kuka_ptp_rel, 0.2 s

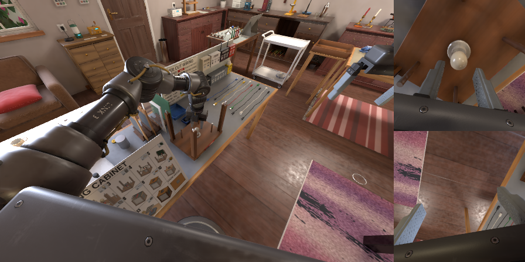R joints 143 33 -132 89 -84 42 132, 520 -362 1232, 0 0 -100, 0 100 0, 110. L joints 93 3 -123 57 -63 19 -35, 636 122 879, 1 0 -100, -6 -100 0, 44. Torso joints 763. Base. Head 12 50. Camera 126 16 1454, 63 13 -77, 21 -98 0

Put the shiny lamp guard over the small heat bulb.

R: PTP_REL {A1 0.00, A2 -0.05, A3 0.03, A4 0.01, A5 -0.01, A6 0.01, A7 0.06}
L: PTP_REL {A1 5.21, A2 4.69, A3 3.55, A4 12.01, A5 -2.91, A6 -2.00, A7 5.10}
